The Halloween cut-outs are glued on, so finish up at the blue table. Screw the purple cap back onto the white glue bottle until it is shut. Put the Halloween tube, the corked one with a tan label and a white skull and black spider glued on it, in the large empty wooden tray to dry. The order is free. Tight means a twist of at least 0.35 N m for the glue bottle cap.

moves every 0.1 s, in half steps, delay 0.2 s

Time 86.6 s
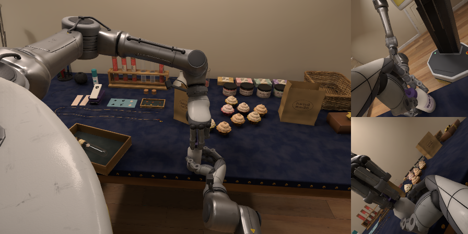C534 R524649410437507577577500563039t514521634i525575635m507576635r489576631e547643270 L521637410505600497490503599017t515471634i526438635m505437636r489453560e437561431

Rt500534490 L498498498500510500500t501470489
Rt500534490 Lt501470489
Rt500534490 L498498496502504500500t501470489
Rt500534490 Lt501470489i496517493
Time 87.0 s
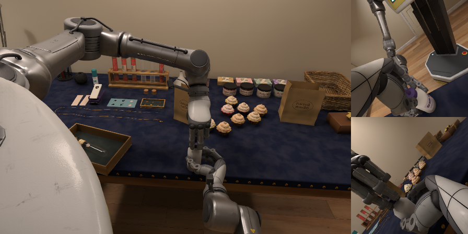C534 R524649410437507577577500563039t514521634i525575635m507576635r489576631e547643270 L521637410505600497496504600017t515471634i526438635m505437635r489453560e439561431

Rt500534490 L500498498t501470489
Rt500534490 Lt501470489
Rt500534490 L500498498500506500500t501470489
Rt500534490 L498498498500510500500t500470489
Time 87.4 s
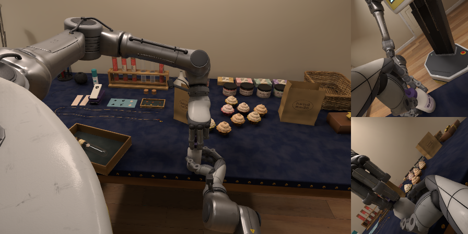C534 R524649410437507577578500563039t514521634i525575635m507576635r489576631e547643270 L521637410505600497497503600017t515471634i526438635m505437635r489453560e439561431

Rt500534490 L500498496500512500500t500470489
Rt500534490 L500498496500512500500t500470489
Rt500534490 Lt500470489i496518492
Rt500534489 Lt500470489
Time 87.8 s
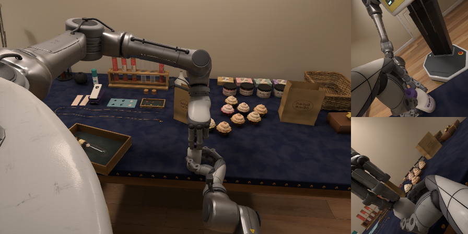C534 R524649410437507577578500563039t514520634i525575635m507576635r489576631e547643270 L521637410505600497502503600017t515471634i526438635m505438635r489453560e440562431

Rt500534489 Lt500470489
Rt500534489 Lt499470489
Rt500535489 L500498498500504500500t499470489
Rt500535490i499484496 L500498498500508500500t499470489
Rt500534490 L498496498502512500500t499470489
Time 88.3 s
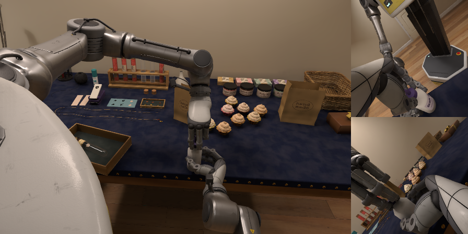C534 R524649410437507578578500563039t514520634i525575635m507576635r489576631e547643270 L521637410505600496504503600017t515471634i526438635m505438635r489453560e441562431

Rt500535490 L498496498502512500500t499470489
Rt500535489 L498496496500512500500t499470489
Rt500535489 Lt498470489
Rt500535490 Lt498470489
